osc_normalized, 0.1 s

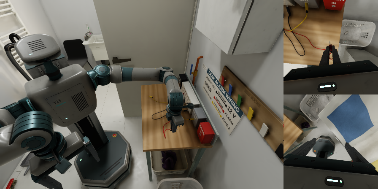R 512 -101 349, 0 0 -100, 0 -100 0, 128. L 550 400 131, 1 3 -100, 90 -44 0, 12. Base. Camera 816 -8 848, -60 44 -66, 65 76 -8

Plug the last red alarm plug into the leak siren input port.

[0.000, 0.000, 0.000, 0.000, 0.000, 0.000, -1.00, 0.053, 0.073, -0.063, 0.032, -0.022, -0.066, 1.00, 0.000, 0.000, 0.000]
